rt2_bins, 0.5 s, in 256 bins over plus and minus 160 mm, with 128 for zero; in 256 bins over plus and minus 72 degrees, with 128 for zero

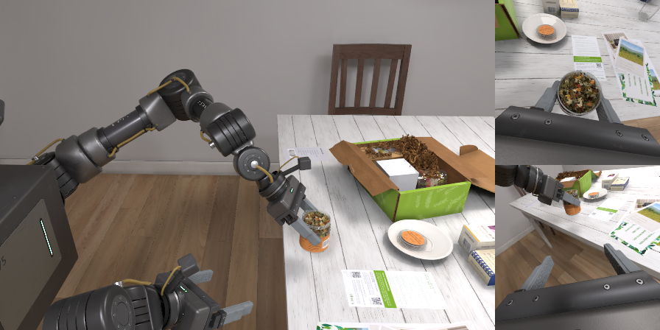R 521 -49 110, 61 65 -45, 73 -68 0, 96. L 706 145 101, 70 -19 -69, -26 -97 0, 62. Camera 588 -562 665, -4 87 -50, 100 4 -1

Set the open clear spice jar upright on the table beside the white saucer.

0 120 112 134 120 136 119 32 205 158 112 128 128 143 134
